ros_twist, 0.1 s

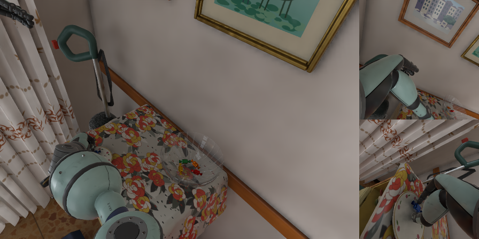R 489 97 901, 47 0 -88, 18 98 10, 11, tips 14 29 123, 15 67 125, 6 44 74, -10 40 66. L 435 286 1282, 35 -79 -50, -92 -40 -1, 96, tips 15 12 123, 21 -106 124, 4 -106 125, -13 -107 122. Camera 363 -388 1527, 54 47 -70, 73 -68 10

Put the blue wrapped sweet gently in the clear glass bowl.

right_twist: {linear: {x: 0.000, y: 0.000, z: 0.000}, angular: {x: 0.00, y: 0.00, z: 0.00}}
right_gripper: {position: 0.005}
right_thumb: {thumb_x: -0.004, thumb_y: 0.047, thumb_z: -0.012}
right_index: {index_x: 0.000, index_y: -0.040, index_z: -0.020}
right_middle: {middle_x: 0.001, middle_y: -0.002, middle_z: -0.023}
right_ring: {ring_x: 0.000, ring_y: 0.000, ring_z: -0.021}
left_twist: {linear: {x: 0.000, y: 0.000, z: 0.000}, angular: {x: 0.00, y: 0.00, z: 0.00}}
left_gripper: {position: 0.096}
left_thumb: {thumb_x: 0.000, thumb_y: 0.000, thumb_z: 0.000}
left_index: {index_x: 0.000, index_y: 0.000, index_z: 0.000}
left_middle: {middle_x: 0.000, middle_y: 0.000, middle_z: 0.000}
left_ring: {ring_x: 0.000, ring_y: 0.000, ring_z: 0.000}
